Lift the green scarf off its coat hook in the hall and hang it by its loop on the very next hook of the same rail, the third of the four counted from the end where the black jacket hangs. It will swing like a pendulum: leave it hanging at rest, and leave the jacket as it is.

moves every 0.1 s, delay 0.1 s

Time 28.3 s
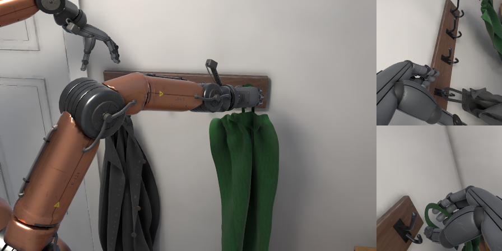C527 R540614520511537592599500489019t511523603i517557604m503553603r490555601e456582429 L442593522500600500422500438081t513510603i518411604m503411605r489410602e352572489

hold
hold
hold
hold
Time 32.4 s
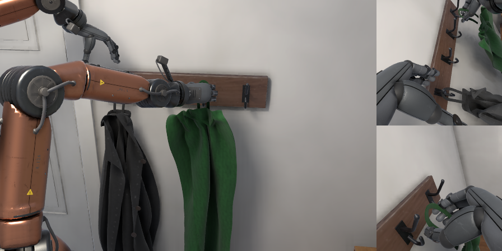C527 R510613525511537592599500489019t510523603i517557604m504552603r490555601e427576434 L442593522500600500422500438081t513510603i518411604m503411605r489410602e352572489

R499499502
R499499503
R498499503
R499500504
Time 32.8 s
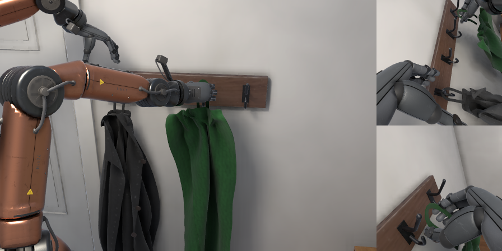C527 R509612526511537592599500489019t510523603i517557604m504552603r490555601e426576435 L442593522500600500422500438081t513510603i518411604m503411605r489410602e352572489

R500499505
R500499506
R500499507
R501499508
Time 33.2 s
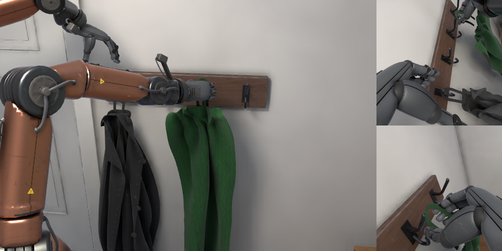C527 R510612529511537592599500489019t510523603i517557604m504552603r490555601e427577437 L442593522500600500422500438081t513510603i518411604m503411605r489410602e352572489

R501499508
R501500508
R501502508
R501504508
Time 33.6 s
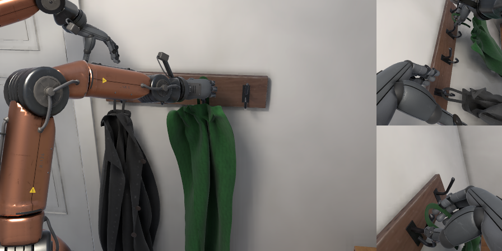C527 R510613533511537592599500489019t510523603i517557604m504552603r490555601e428579440 L442593522500600500422500438081t513510603i518411604m503411605r489410602e352572489

R500506507
R500507506
R500508506
R500508506
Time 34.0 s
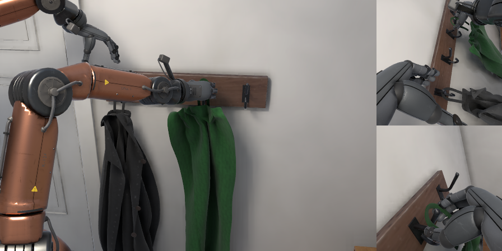C527 R510616536511537592599500489018t510523603i517557604m504552603r490555601e428581444 L442593522500600500422500438081t513510603i518411604m503411605r489410602e352572489

R500507505
R500510506
R501512508e498507511
R502510507t501522490i500484496m500497500r500496499
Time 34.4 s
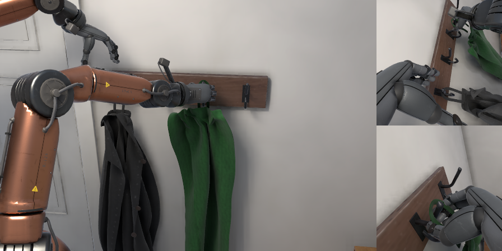C527 R510619538511537592599499489006t512533600i517554603m504550602r491552600e428583447 L442593522500600500422500438081t513510603i518411604m503411605r489410602e352572489

R503510506t500518492r499500501
R503510506
R502512507t501514494i500490498r500500501
R502514509t500511496i500492499m500501500
